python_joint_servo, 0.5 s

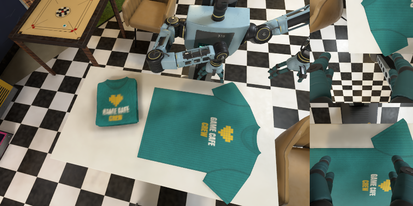R joints 95 13 -78 119 100 -99 17, 284 26 202, 0 0 -100, 0 100 0, 112, tips 19 -66 131, 19 66 131, -19 66 131, -19 -66 131. L joints 45 121 -20 130 -54 97 -65, 278 373 288, 0 0 -100, 0 -100 0, 112, tips 19 66 131, 19 -66 131, -19 -66 131, -19 66 131. Torso joints 655. Base. Camera 870 -95 1064, -39 -17 -91, -21 97 -10
right.servo_j([1.653, 0.228, -1.369, 2.069, 1.749, -1.726, 0.292])
right.gripper.move(0.112)
right.move_thumb(0.019, -0.066, 0.131)
right.move_index(0.019, 0.066, 0.131)
right.move_middle(-0.019, 0.066, 0.131)
right.move_ring(-0.019, -0.066, 0.131)
left.servo_j([0.784, 2.118, -0.345, 2.268, -0.949, 1.687, -1.141])
left.gripper.move(0.112)
left.move_thumb(0.019, 0.066, 0.131)
left.move_index(0.019, -0.066, 0.131)
left.move_middle(-0.019, -0.066, 0.131)
left.move_ring(-0.019, 0.066, 0.131)
torso.move(0.655)
base.move(0.000, 0.000, 0.000)

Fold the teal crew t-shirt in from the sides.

right.servo_j([1.627, 0.352, -1.349, 2.130, 1.748, -1.747, 0.111])
right.gripper.move(0.092)
right.move_thumb(0.019, -0.054, 0.131)
right.move_index(0.019, 0.054, 0.131)
right.move_middle(-0.019, 0.054, 0.131)
right.move_ring(-0.019, -0.054, 0.131)
left.servo_j([0.677, 2.098, -0.267, 2.259, -0.956, 1.652, -0.989])
left.gripper.move(0.092)
left.move_thumb(0.019, 0.054, 0.131)
left.move_index(0.019, -0.054, 0.131)
left.move_middle(-0.019, -0.054, 0.131)
left.move_ring(-0.019, 0.054, 0.131)
